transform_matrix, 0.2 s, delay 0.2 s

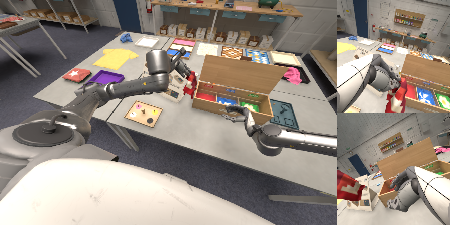R 574 -148 236, 31 84 -45, 95 -28 13, 35, tips 14 25 134, 25 77 136, 6 76 136, -12 77 131. L 634 107 383, 34 -62 -71, -87 -49 0, 0, tips 17 -41 135, 29 -51 135, 7 -54 136, -11 -51 131. Base. Head 20 54. Camera 124 25 741, 54 20 -82, 34 -94 0
right matrix: 0.017 0.952 0.307 0.574 0.473 -0.278 0.836 -0.148 0.881 0.131 -0.455 0.236; gripper: 0.035; thumb: 0.014 0.025 0.134; index: 0.025 0.077 0.136; middle: 0.006 0.076 0.136; ring: -0.012 0.077 0.131
left matrix: 0.347 -0.873 0.344 0.634 -0.614 -0.488 -0.620 0.107 0.709 0.004 -0.705 0.383; gripper: 0.000; thumb: 0.017 -0.041 0.135; index: 0.029 -0.051 0.135; middle: 0.007 -0.054 0.136; ring: -0.011 -0.051 0.131
base: 0.000 0.000 0.000
head: 0.351 0.951

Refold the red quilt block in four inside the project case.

right matrix: -0.018 0.899 0.438 0.593 0.418 -0.391 0.820 -0.107 0.908 0.198 -0.369 0.235; index: 0.025 0.076 0.136
left matrix: 0.462 -0.756 0.464 0.640 -0.533 -0.655 -0.536 0.101 0.709 0.000 -0.705 0.384; thumb: 0.021 -0.069 0.124; index: 0.022 -0.039 0.130; middle: 0.006 -0.046 0.131
